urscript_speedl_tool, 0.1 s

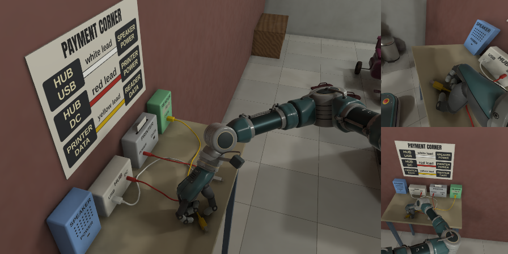R 22 696 512, 17 94 -30, -88 0 -47, 19, tips 17 23 106, 17 71 108, 6 43 74, -10 41 66, -22 39 60. Base. Camera 702, 0 61 79, 100 0 0

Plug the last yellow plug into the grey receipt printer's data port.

speedl(in_tool([-0.017, 0.001, 0.025, 0.00, 0.00, 0.00]), a=5)
rq_move(204)
set_thumb([0.000, 0.000, 0.000])
set_index([0.000, 0.000, 0.000])
set_middle([0.000, 0.000, 0.000])
set_ring([0.000, 0.000, 0.000])
set_little([0.000, 0.000, 0.000])
set_base([0.000, 0.000, 0.00])
